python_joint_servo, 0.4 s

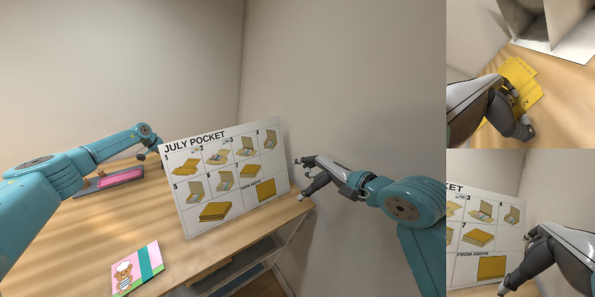R joints 30 29 -13 129 40 -76 42, 501 -139 157, 19 53 -83, 97 6 25, 72, tips 15 -12 123, 16 105 124, 6 44 74. L joints 75 44 -74 51 -72 62 117, 601 339 1, -3 4 -100, -51 86 5, 29, tips 16 -17 107, 16 -80 108, 6 -43 74. Torso joints 289. Base. Head 12 38. Camera 159 18 507, 77 16 -62, 21 -98 0
right.servo_j([0.520, 0.510, -0.229, 2.252, 0.705, -1.332, 0.731])
right.gripper.move(0.072)
right.move_thumb(0.015, -0.012, 0.123)
right.move_index(0.016, 0.105, 0.124)
right.move_middle(0.006, 0.044, 0.074)
left.servo_j([1.317, 0.767, -1.283, 0.898, -1.263, 1.085, 2.040])
left.gripper.move(0.029)
left.move_thumb(0.016, -0.017, 0.107)
left.move_index(0.016, -0.080, 0.108)
left.move_middle(0.006, -0.043, 0.074)
torso.move(0.289)
base.move(0.000, 0.000, 0.000)
head.move(0.211, 0.664)

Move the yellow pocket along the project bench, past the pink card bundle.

right.servo_j([0.521, 0.510, -0.230, 2.251, 0.705, -1.332, 0.730])
right.move_index(0.016, 0.106, 0.124)
left.servo_j([1.255, 0.771, -1.222, 0.873, -1.183, 1.046, 1.949])
left.gripper.move(0.031)
left.move_thumb(0.016, -0.016, 0.107)
left.move_index(0.016, -0.079, 0.108)
head.move(0.208, 0.665)
